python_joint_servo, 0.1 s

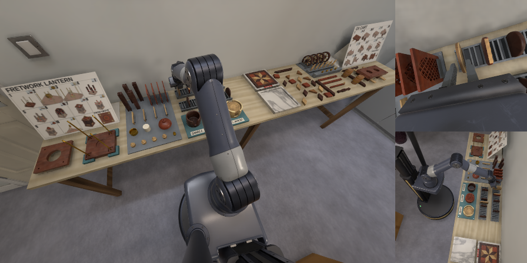R joints -10 57 56 -3 35 5, 756 120 900, 52 7 -85, 13 -99 0, 24. Torso joints 474. Base. Head -12 57. Camera 10 140 1486, 53 -11 -84, -20 -98 0
arm.servo_j([-0.180, 1.001, 0.976, -0.051, 0.607, 0.087])
arm.gripper.move(0.024)
torso.move(0.474)
base.move(0.000, 0.000, 0.000)
head.move(-0.202, 1.001)

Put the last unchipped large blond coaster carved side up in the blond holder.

arm.servo_j([-0.176, 1.038, 0.943, -0.048, 0.602, 0.082])
